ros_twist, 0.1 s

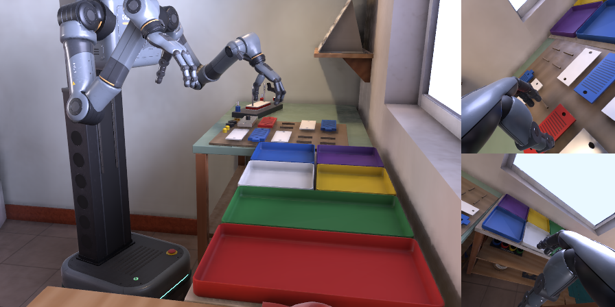R 454 -247 1042, 0 0 -100, 100 0 0, 96, tips 17 -13 122, 29 106 123, 6 107 125, -18 107 121. L 504 270 919, -12 0 -99, -99 -10 12, 67, tips 17 -5 124, 27 -88 125, 6 -88 125, -13 -40 66. Base. Camera 1195 -1297 1198, -46 85 -28, 88 47 0

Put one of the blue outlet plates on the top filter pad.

right_twist: {linear: {x: 0.000, y: 0.000, z: 0.000}, angular: {x: 0.00, y: 0.00, z: 0.00}}
right_gripper: {position: 0.096}
right_thumb: {thumb_x: 0.000, thumb_y: 0.000, thumb_z: 0.000}
right_index: {index_x: 0.000, index_y: 0.000, index_z: 0.000}
right_middle: {middle_x: 0.000, middle_y: 0.000, middle_z: 0.000}
right_ring: {ring_x: 0.000, ring_y: 0.000, ring_z: 0.000}
left_twist: {linear: {x: 0.047, y: -0.217, z: -0.061}, angular: {x: -0.03, y: -0.11, z: 0.18}}
left_gripper: {position: 0.063}
left_thumb: {thumb_x: 0.001, thumb_y: 0.030, thumb_z: 0.000}
left_index: {index_x: 0.000, index_y: 0.000, index_z: 0.000}
left_middle: {middle_x: 0.000, middle_y: 0.000, middle_z: 0.000}
left_ring: {ring_x: 0.000, ring_y: 0.000, ring_z: 0.000}
cmd_vel: {linear: {x: 0.000, y: 0.000}, angular: {z: 0.00}}
